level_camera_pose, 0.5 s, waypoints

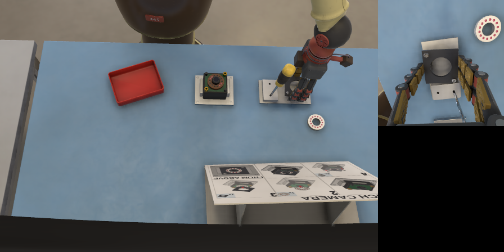R 341 982 503, 0 100 0, -10 0 -99, 67. Base. Camera 1029, 1 94 35, 100 -1 0
R585746376500600500490500401067 B500500500

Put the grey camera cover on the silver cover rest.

R585751375500600501490501401083
